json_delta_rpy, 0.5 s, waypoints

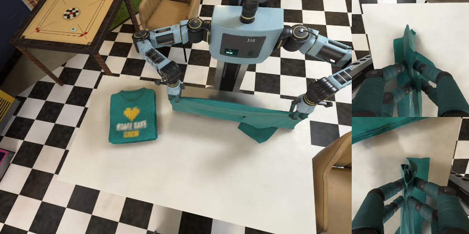R 378 -285 196, -6 0 -100, -100 0 6, 0, tips 18 -7 129, 19 9 129, -19 2 126, -19 -17 128. L 379 291 198, -6 0 -100, 100 -1 -6, 0, tips 19 7 130, 19 -8 130, -19 5 127, -19 20 129. Base. Camera 870 -95 1064, -39 -17 -91, -21 97 -10

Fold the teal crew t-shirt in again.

{"right": {"position": {"x": 39.2, "y": -0.5, "z": -44.4}, "rotation": {"roll": -0.3, "pitch": 3.5, "yaw": 0.1}, "thumb": {"thumb_x": 0.2, "thumb_y": 28.5, "thumb_z": -18.9}, "index": {"index_x": 0.0, "index_y": -39.1, "index_z": -31.2}, "middle": {"middle_x": 0.0, "middle_y": -29.1, "middle_z": -24.0}, "ring": {"ring_x": 0.0, "ring_y": 32.8, "ring_z": -20.1}}, "left": {"position": {"x": 39.1, "y": -0.5, "z": -45.4}, "rotation": {"roll": 0.3, "pitch": 3.2, "yaw": 0.0}, "thumb": {"thumb_x": -0.1, "thumb_y": -28.9, "thumb_z": -19.0}, "index": {"index_x": 0.0, "index_y": 38.9, "index_z": -31.0}, "middle": {"middle_x": 0.0, "middle_y": 30.5, "middle_z": -28.8}, "ring": {"ring_x": 0.0, "ring_y": -36.9, "ring_z": -22.0}}, "base": {"forward": -0.1, "left": 0.1, "turn_left": 0.0}}
